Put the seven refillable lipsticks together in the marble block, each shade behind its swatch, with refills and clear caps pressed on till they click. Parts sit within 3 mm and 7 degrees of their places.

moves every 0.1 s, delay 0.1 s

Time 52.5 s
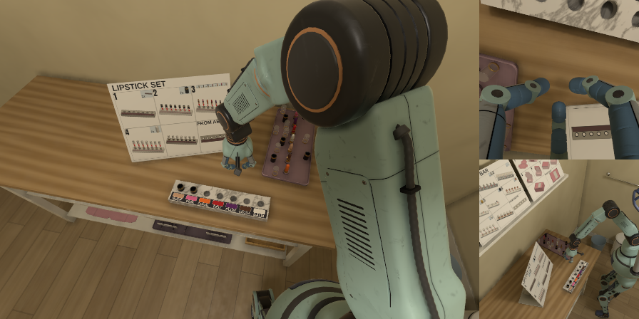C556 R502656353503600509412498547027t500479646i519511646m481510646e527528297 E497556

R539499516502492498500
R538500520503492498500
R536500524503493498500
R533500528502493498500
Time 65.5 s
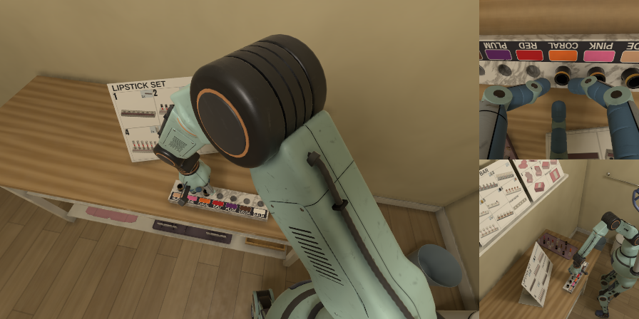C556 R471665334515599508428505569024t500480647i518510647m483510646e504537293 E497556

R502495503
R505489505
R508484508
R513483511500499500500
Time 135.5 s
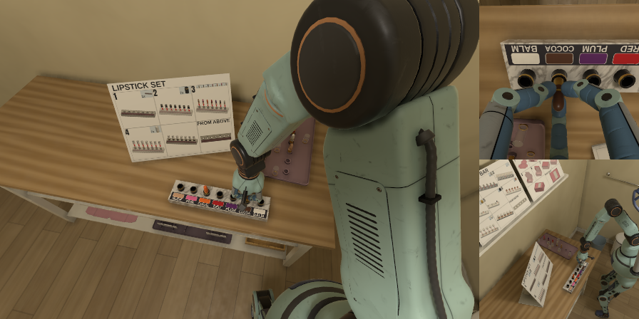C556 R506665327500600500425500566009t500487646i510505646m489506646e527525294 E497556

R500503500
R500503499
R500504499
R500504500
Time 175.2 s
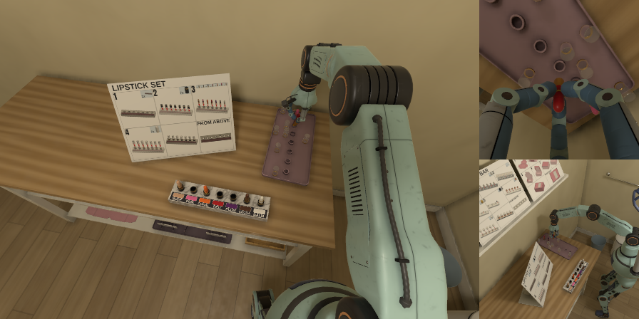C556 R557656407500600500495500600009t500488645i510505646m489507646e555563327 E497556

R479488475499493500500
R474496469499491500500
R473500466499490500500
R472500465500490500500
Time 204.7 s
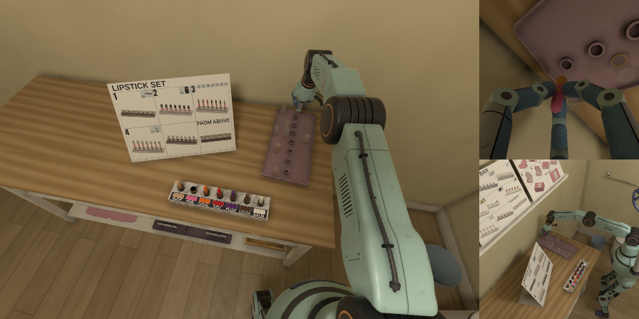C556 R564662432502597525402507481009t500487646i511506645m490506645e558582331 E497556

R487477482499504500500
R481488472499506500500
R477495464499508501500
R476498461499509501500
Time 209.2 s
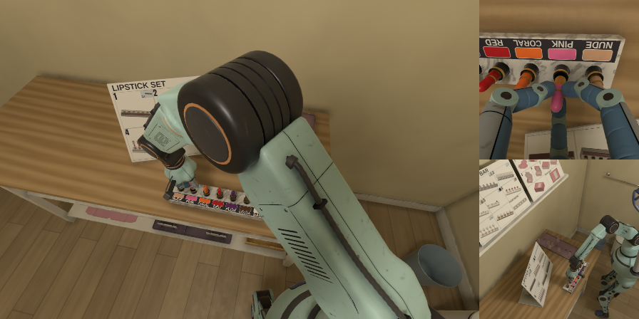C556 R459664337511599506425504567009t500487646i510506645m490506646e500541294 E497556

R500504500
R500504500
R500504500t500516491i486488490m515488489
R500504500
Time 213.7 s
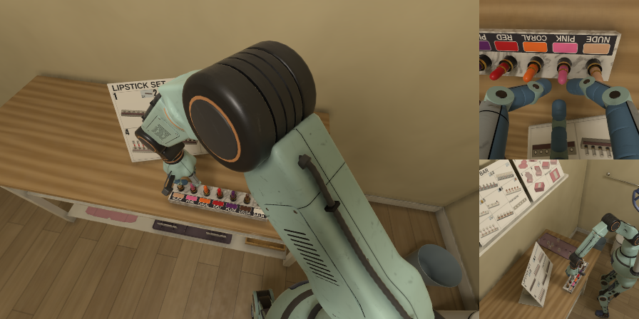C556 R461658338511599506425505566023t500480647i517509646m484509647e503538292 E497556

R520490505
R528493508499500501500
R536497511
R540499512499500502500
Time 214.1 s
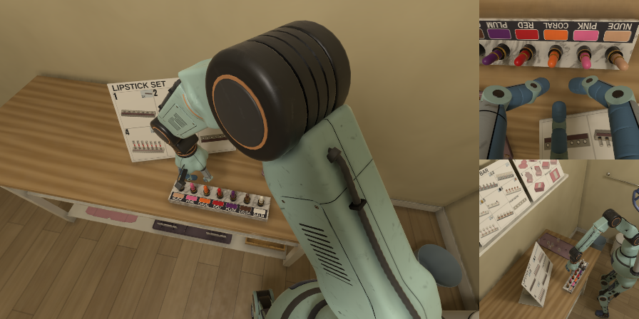C556 R471654341510599505425504566026t500479647i518511646m482511647e509533292 E497556

R540500511
R540500511499500501500
R540500512499501502500
R540500511
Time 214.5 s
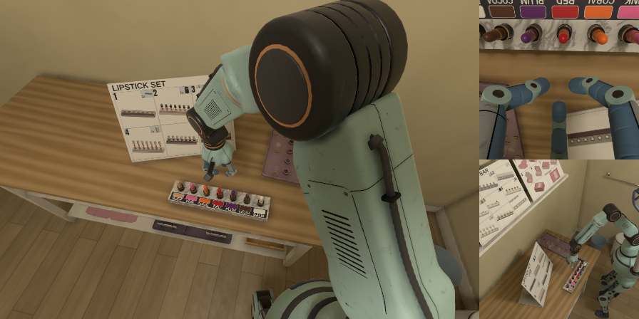C556 R488654346507600503425503566027t500479647i518511646m482511647e518529295 E497556

R540500511499500501500
R540500511499500501500
R540500511499500502500
R539499511
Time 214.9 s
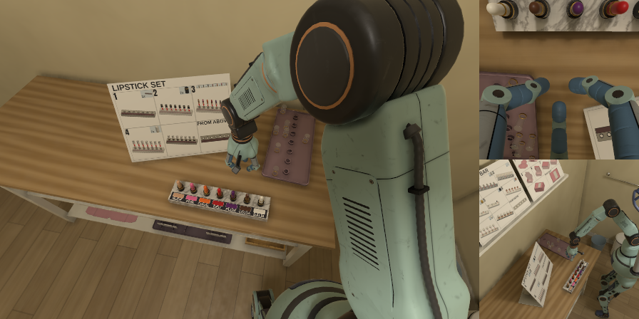C556 R506654351504600502426502567027t500479647i518511646m482511647e528527297 E497556

R539499511499500501500
R539500511499500501500
R539501511499500501500
R536504510499500501500
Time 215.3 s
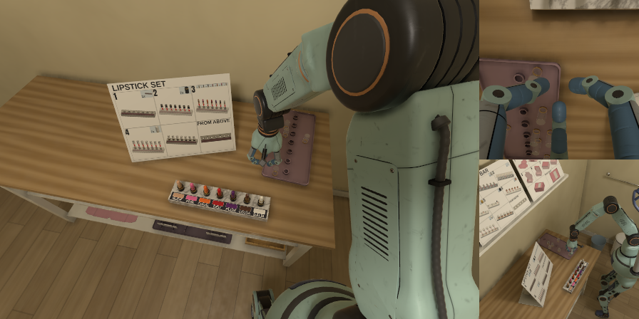C556 R523654355502600500425501567027t500479647i518511646m482511647e537527299 E497556

R530509508500500501500
R518515505500500501500
R508520502
R502519501
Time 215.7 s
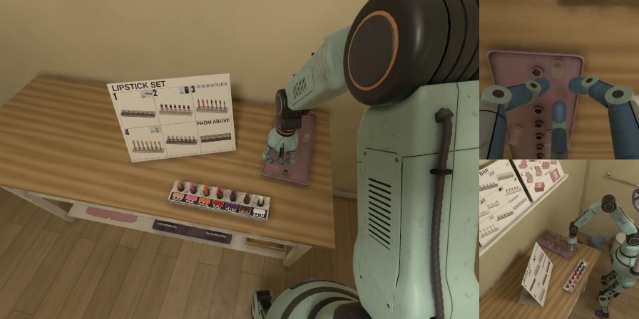C556 R534659358499600500425500567027t500479647i518511646m482511647e543529303 E497556

R500514500
R499508499
hold
R500500500
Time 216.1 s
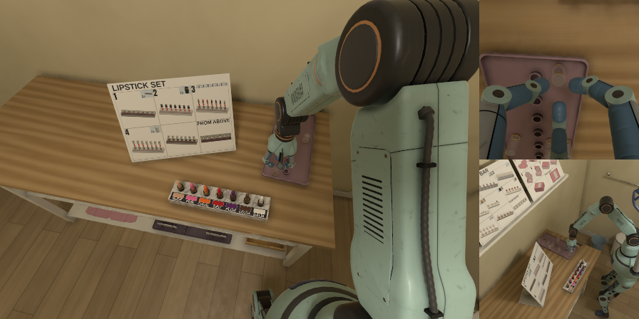C556 R534664358500600500425500567027t500479647i518511646m482511647e543532306 E497556

hold
R500501500
R500504500
R500508500
R500513501
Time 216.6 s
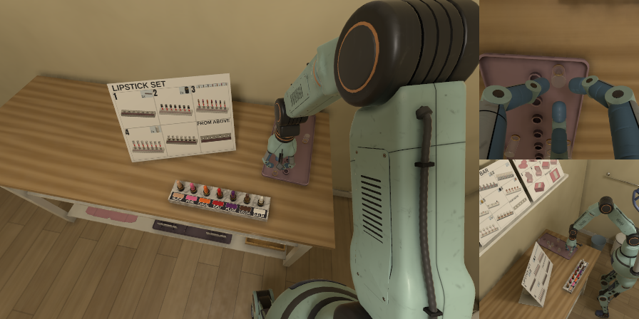C556 R534665358500600500425500567027t500479647i518511646m482511647e543533307 E497556

R501517501
R501517500
R500513500
R500509500
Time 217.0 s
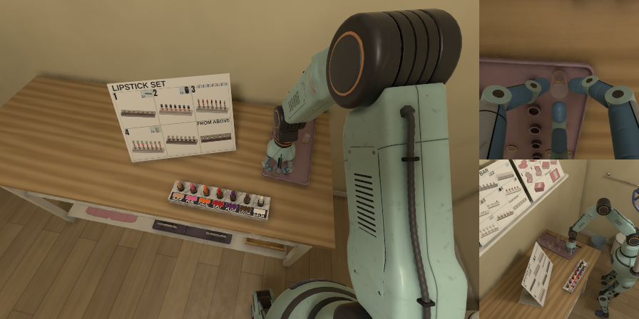C556 R534672358500600500425500567027t500479647i518511646m482511647e542537310 E497556

R500505500
R500502500
R500501500
hold
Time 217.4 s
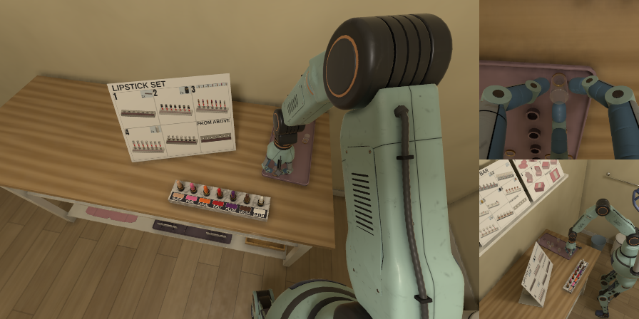C556 R534674359500600500425500567027t500479647i518511646m482511647e542539312 E497556

hold
Rt500506500i496498500m504497500
hold
Rt500506500i496498500m504497500
Rt500506500i496497500m505497500
Rt500504498i496497498m505497498
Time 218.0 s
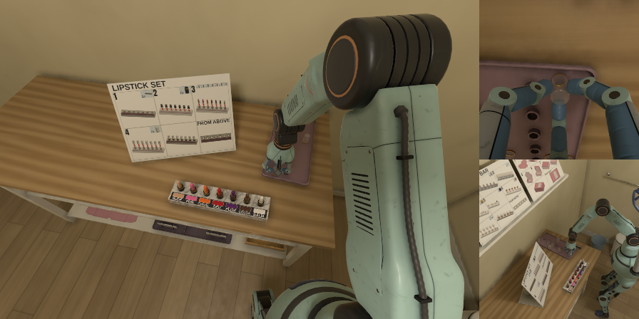C556 R534674359500600500425500567019t500484647i516509647m484509647e542539312 E497556

Rt500509495i488493494m512493493
Rt500514491i482489488m519490487
Rt500515492i481489488m519490488
hold
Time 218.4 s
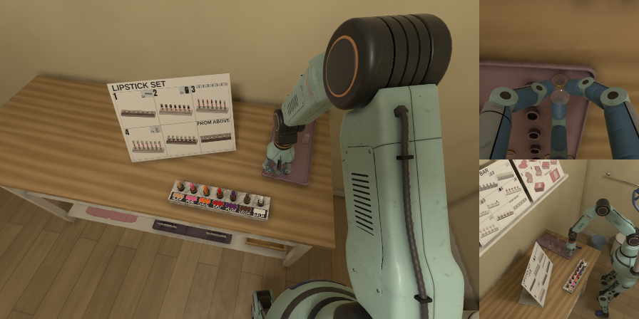C556 R534674359500600500425500567016t500485646i515509646m486508646e542539312 E497556

Ri482490489
hold
hold
R500494500
R499487500
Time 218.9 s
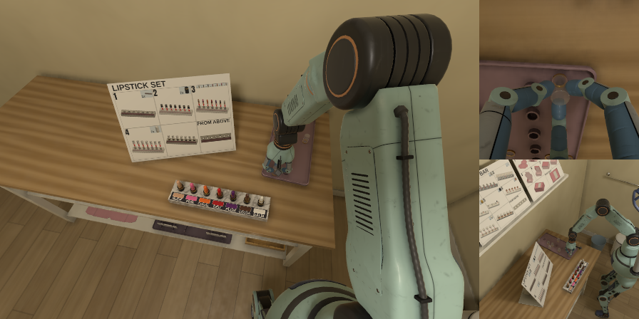C556 R534674359500600500425500567015t500485646i514509646m486508646e542539312 E497556

R499479499
R500473498
R499467496
R497466492
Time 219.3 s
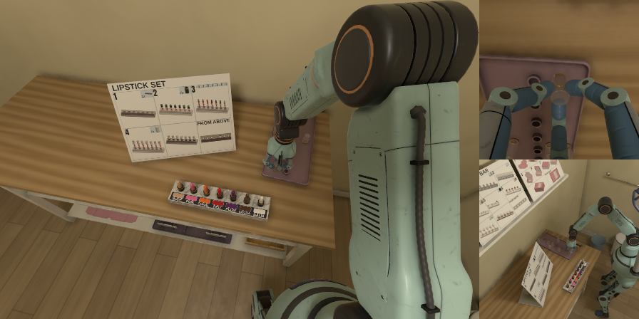C556 R534666358500600500425500567015t500485646i514509646m486508646e543533307 E497556

R491473482
R486482472
R483488465
R482491461
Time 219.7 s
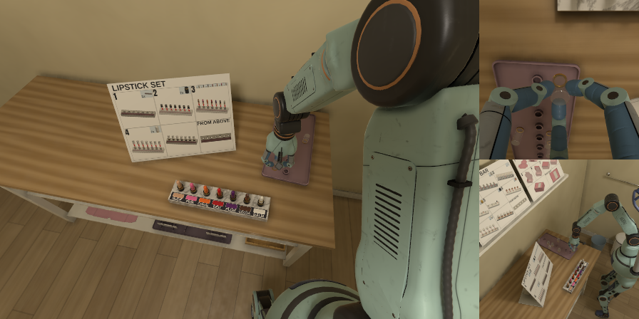C556 R530654351500600500425500567015t500486646i514509646m486508646e542524297 E497556

R482492460500500501500
R483492461
R485494465
R487498471
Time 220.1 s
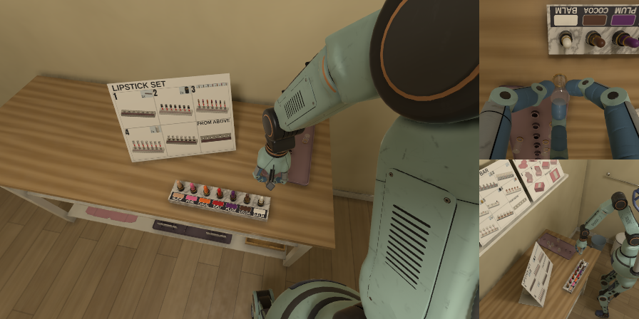C556 R523650334499600501425499567015t500486646i514509646m486508646e540516285 E497556

R492506483
R496512494
R499512499
R500507500
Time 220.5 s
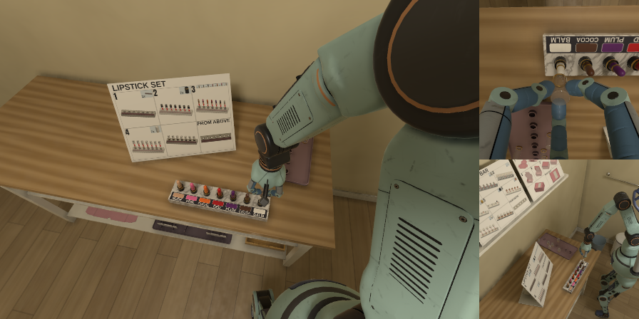C556 R519652325499600501425499567015t500486646i514509646m486508646e538515283 E497556

R500503500
Ri483489489
hold
hold
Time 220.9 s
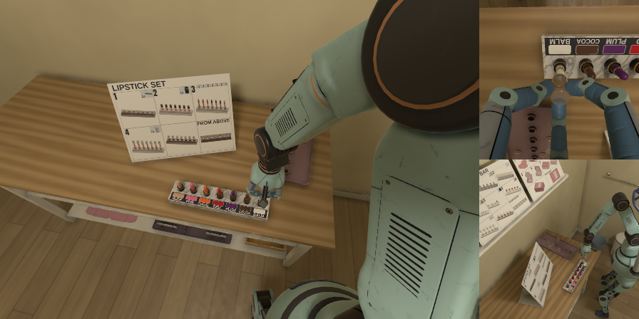C556 R519654325499600500425499567015t500486646i514509646m486508646e537516285 E497556

hold
R500501500
R499503500
R499505500
R500505500
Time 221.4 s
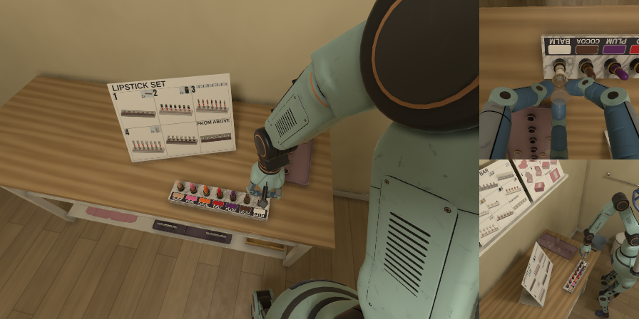C556 R519655325499600500425499567015t500485646i514508646m486508646e537517285 E497556

R500505500
R500505500
R500505500
R500506500
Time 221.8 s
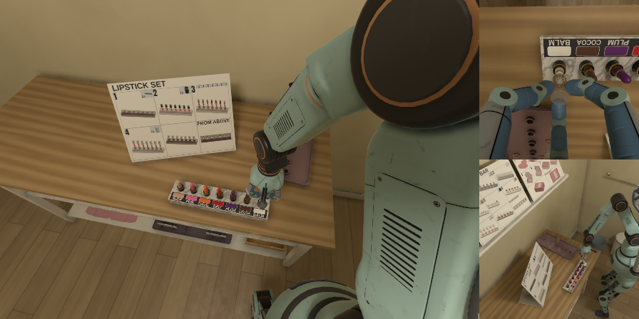C556 R518657325499600500425499567015t500485646i514508646m486508646e536518287 E497556

R500506500
R500505500
R500505500
R500505500
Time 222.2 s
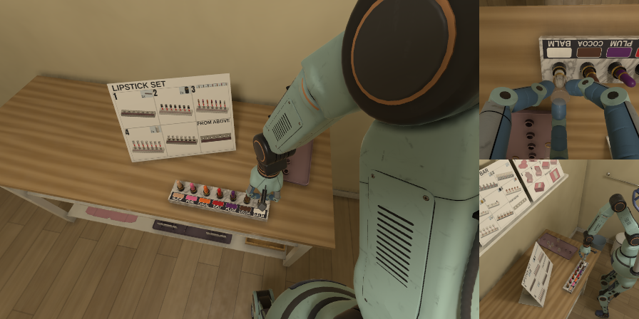C556 R518659325499600500425499567015t500485646i514508646m486508646e536519289 E497556

R500505500
R500505500
R500505500
R500505500
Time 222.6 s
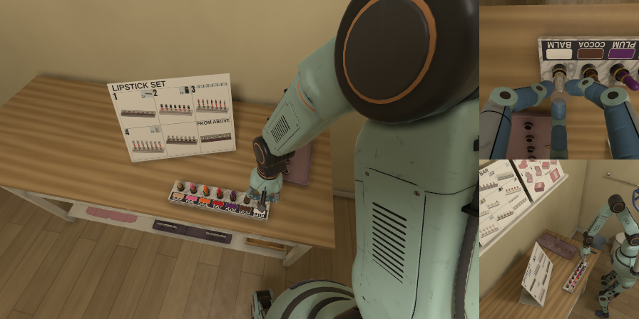C556 R518662325499600500425499567015t500485646i514508646m486508646e535521291 E497556

R500505500
R500505500
R500505500
R500505500
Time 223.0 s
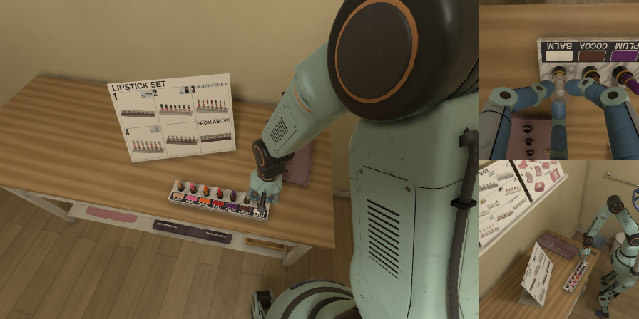C556 R518664325499600500425499567015t500485646i514508646m486508646e534522292 E497556

R500505500
R500505500
R500500500
hold
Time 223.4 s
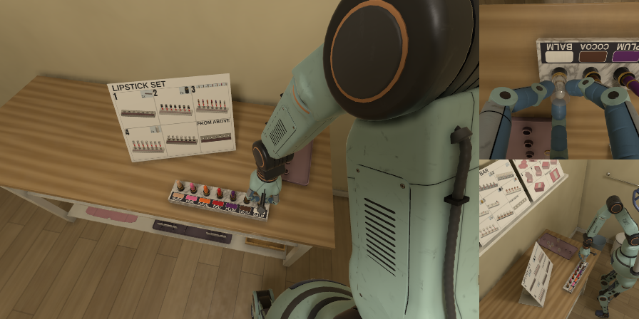C556 R518665326499600500425499567015t500486646i514508645m487507646e534523293 E497556

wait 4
Rt500511495i486491492m514493492
Rt500504498i494497497m506497497
Rt500499500i501500500m499500500
Rt500497500i502501500m498501500
Rt500497500i503501500m498501500
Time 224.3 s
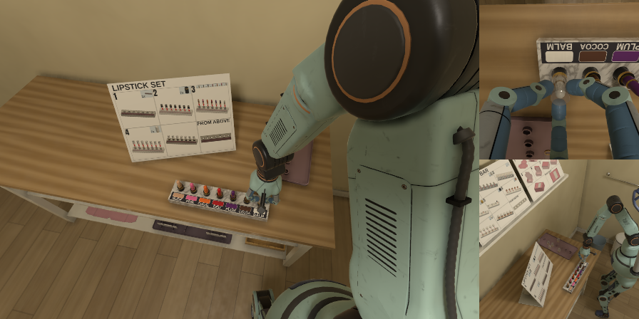C556 R518665325499600500425499567018t500484646i516509646m485508646e534522293 E497556

Ri502501500
Rm499501500
Rt500498500i499500500m499501500
Ri500500501m499501500
R500499500t500498500m499501500
R500498500
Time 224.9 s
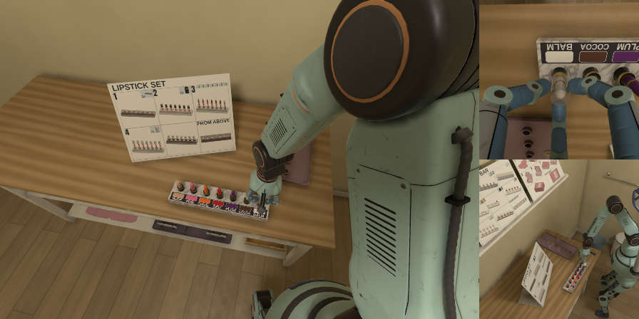C556 R518665325499600500425499567023t500480646i517510646m483509646e534522293 E497556

R500496500m499501500
R500494500
R500491500
R500487500
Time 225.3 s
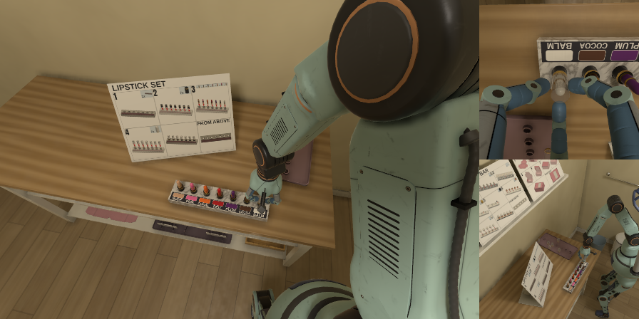C556 R518663325499600500425499567025t500479646i518510647m482510646e534521292 E497556

R500487500
R501489499
R500494500
R500498500
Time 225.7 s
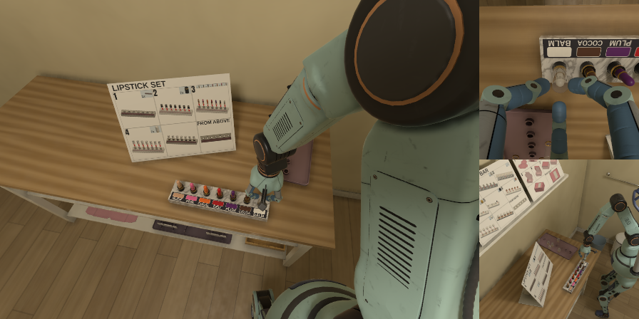C556 R519658325499600501425499566025t500479646i518510647m482511646e536518288 E497556

hold
hold
R501497505
R503494511
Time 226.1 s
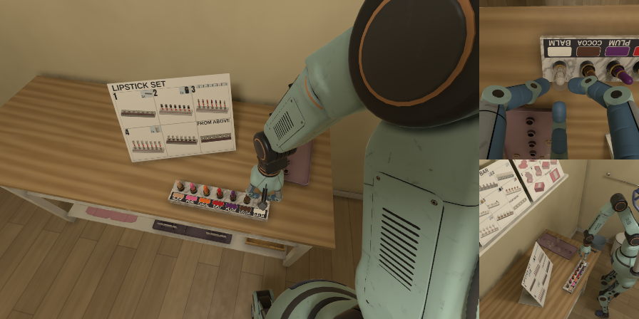C556 R519657325499600500425499567025t500479646i518510647m482511646e536518287 E497556

R506493518
R508494523
R510497531
R512499537
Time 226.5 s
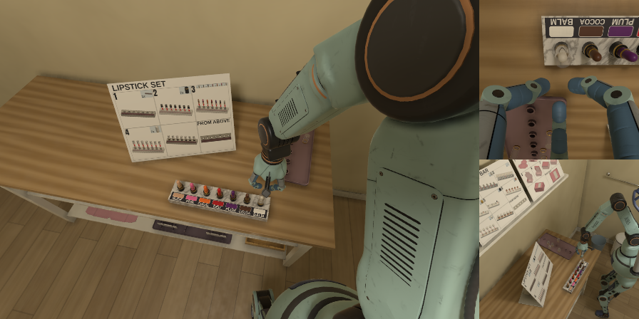C556 R521654334499600500425499567025t500479646i518510647m482511646e538518289 E497556

R513500540
R513500541
R513500541
R513500540
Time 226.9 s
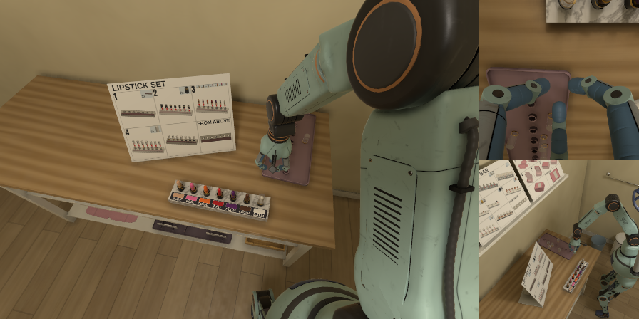C556 R527654352499600500425499567025t500479646i518510647m482511646e540524297 E497556

R513500541500500499500
R513500541
R513501541
R514501540
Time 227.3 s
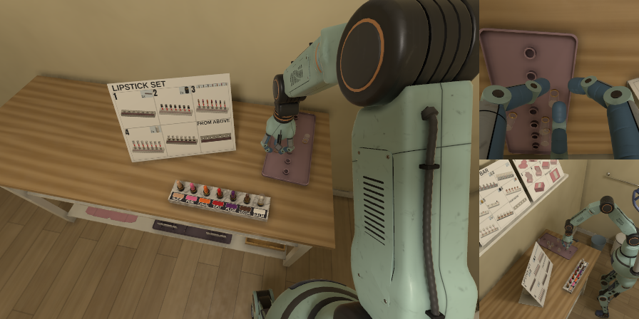C556 R533654370500600499425500567025t500479646i518510647m482511646e543532306 E497556

R513504538
R511508533
R506515521
R502521509
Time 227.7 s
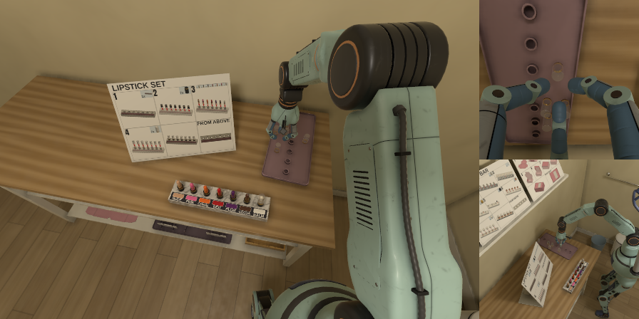C556 R538657385500600499425500567025t500479646i518510647m482511646e545542314 E497556

R501520502
R500514501
R500508500
hold
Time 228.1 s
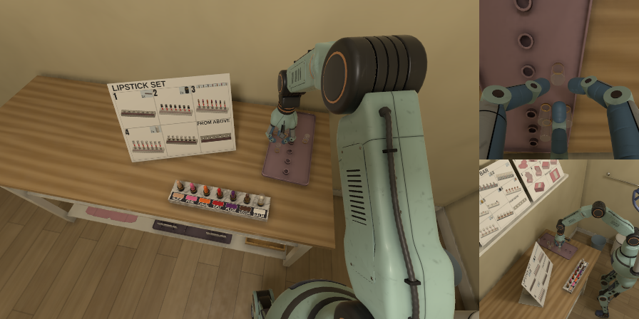C556 R538664386500600499425500567025t500479646i518510647m482511646e545548318 E497556

hold
hold
R500504500
R500508499
R500513499
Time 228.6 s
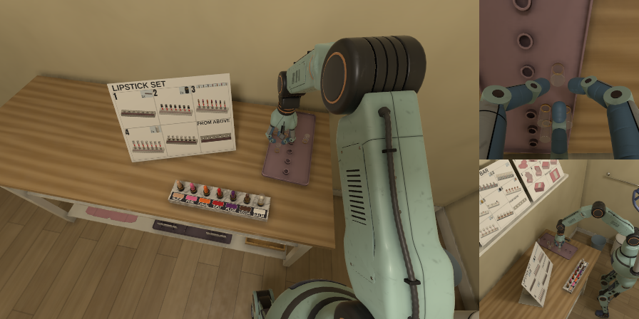C556 R538665386500600500425500567025t500479646i518510647m482511646e545548319 E497556

R500517499
R501517499
R501513499
R501509499
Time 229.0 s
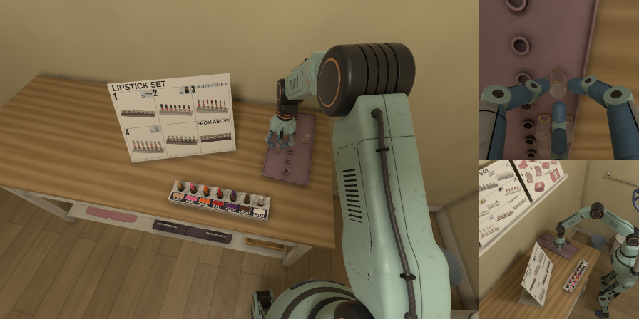C556 R538672386500600500425500567025t500479646i518510647m482511646e545552321 E497556

R500505500
hold
R500501500
hold
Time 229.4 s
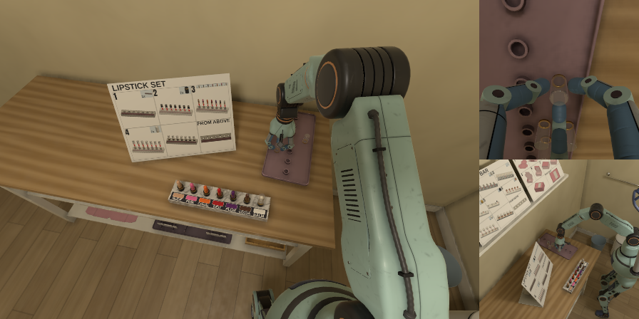C556 R539674386500600500425500567025t500479646i518510647m482511646e545553322 E497556

hold
Rt500504501i495497500m503498501
hold
Rt500505500i495497500m504498500
Rt500506500i495497500m505497500
Rt500505498i494497497m506497497
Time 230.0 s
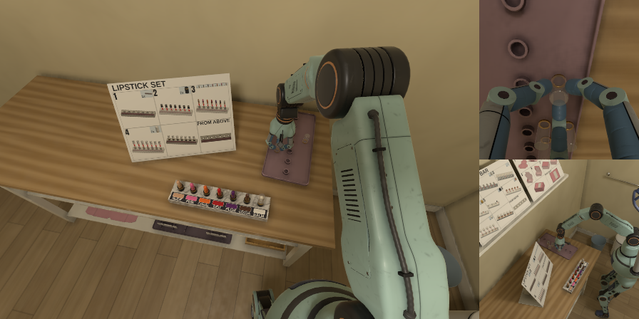C556 R539674386500600500425500567019t500483647i514508647m484509647e545553322 E497556

Rt500510495i487493492m513492493
Rt500515491i481489487m519488487
Rt500515491i481489487m520488487
Rt500515492i482490489m520489488
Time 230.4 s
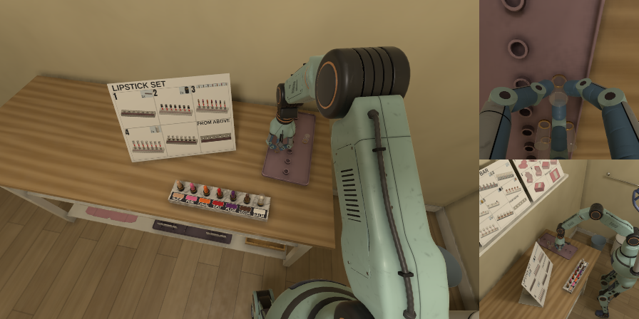C556 R539674386500600500425500567016t500484646i512507646m485508647e545553322 E497556

hold
hold
R500493500m519489488
R499486500
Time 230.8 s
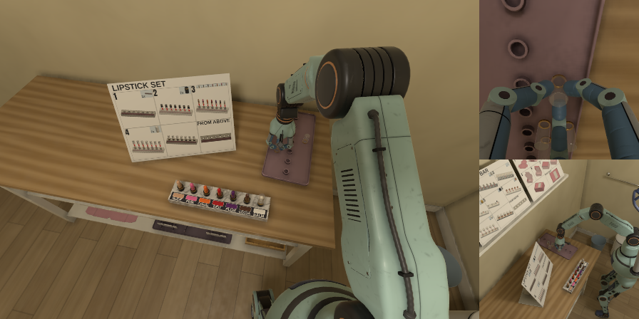C556 R539674385500600500425500567015t500485646i512507646m485509647e545553322 E497556

R499478500
R499474499
R498468496
R496468491
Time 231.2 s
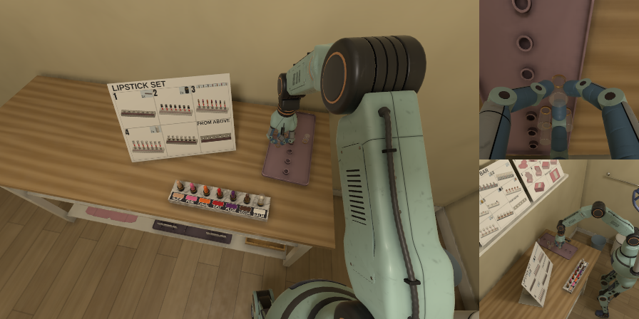C556 R538664385500600500425500567015t500485646i512507646m485509647e545548319 E497556

R490475482500500499500
R484485472
R480491465
R479494462501500500500
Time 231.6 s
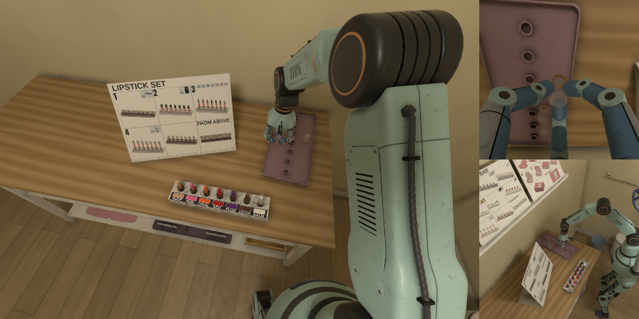C556 R533655376501600501425500567015t500485646i512507646m485509647e543537311 E497556

R478495461
R478495461500500500500
R478495460500500499500
R478495461
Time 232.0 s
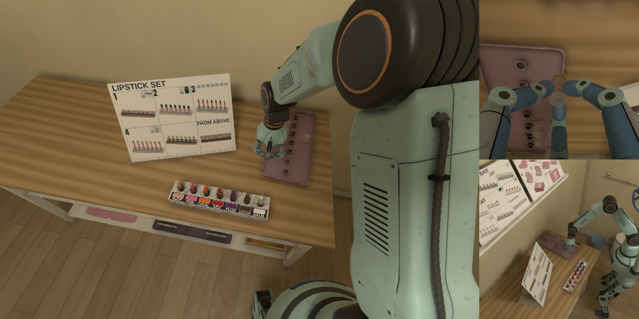C556 R524652359501600502425499567015t500485646i512507646m485509647e539528301 E497556

R478495460500500500500
R479495460501500500500
R479495461
R479496462500500500500
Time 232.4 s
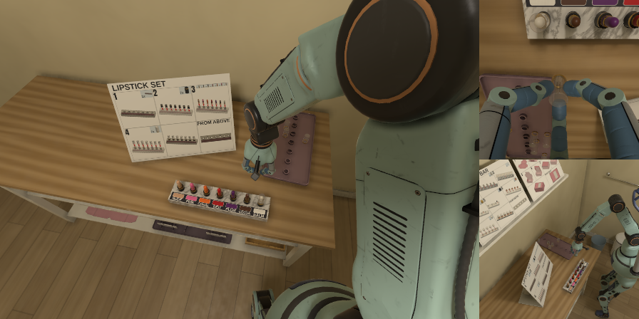C556 R514650342502600504425499567015t500485646i512507646m485509647e535520290 E497556

R481497466500500500500
R485500473
R492508484
R496514494
